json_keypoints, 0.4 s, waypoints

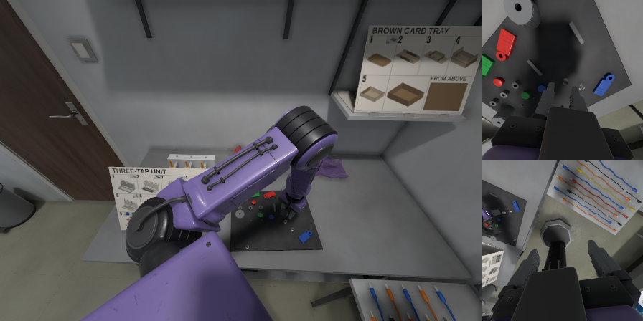R 392 -162 492, 0 0 -100, 0 -100 0, 94. L 486 240 84, 0 0 -100, 12 -99 0, 32. Base. Head 53 45. Camera 99 64 784, 42 56 -71, 80 -60 0
{"right": {"points": [391.8, -162.3, 612.5, 391.9, -105.2, 492.5, 392.0, -219.2, 492.4]}, "left": {"points": [485.2, 239.6, 203.5, 488.6, 214.3, 83.4, 482.4, 266.0, 83.6]}, "base": [0.0, 0.0, 0.000], "head": [0.928, 0.791]}

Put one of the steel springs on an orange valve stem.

{"right": {"points": [392.1, -161.9, 612.9, 392.2, -104.8, 493.0, 392.4, -218.8, 492.8]}, "left": {"points": [481.4, 229.1, 187.5, 484.7, 203.3, 67.5, 479.0, 255.1, 67.5]}, "base": [0.1, -0.1, 0.000]}
